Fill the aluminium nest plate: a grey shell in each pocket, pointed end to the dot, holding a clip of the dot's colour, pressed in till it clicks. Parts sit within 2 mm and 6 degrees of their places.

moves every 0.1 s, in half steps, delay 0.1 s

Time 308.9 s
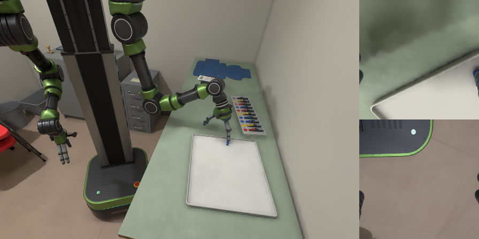C538 R348705430507599487533485407126t500425646i512574647m488574647e325615496 L556654429493600507570510429126t500576645i512426647m488426647e473635459

L489500470500500500500
L491494478
L495488489
L497476497
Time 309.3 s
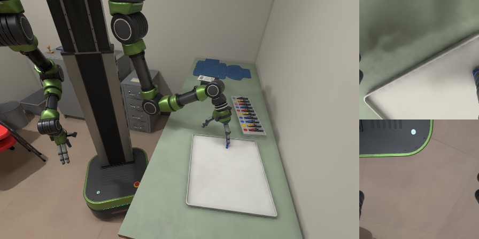C538 R348705430507599487533485407126t500425646i512574647m488574647e325615496 L554654424493600507570510429126t500575646i512426647m488426647e473635458

L499468498
L500472500
L498484501
L498494501
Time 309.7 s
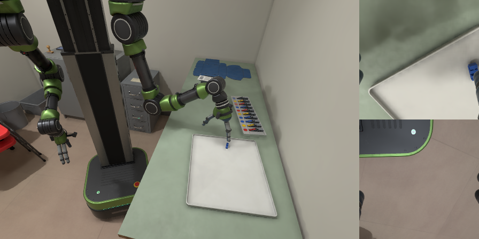C538 R348705430507599487533485407126t500425646i512574647m488574647e325615496 L554649424493600507570510429126t500575646i512426647m488426647e475634457

hold
hold
L503498497t500492500i500508500m500508500
L508496492502500499500t500488500i500512500m500512500
L512494488503500497500t500490499i500511499
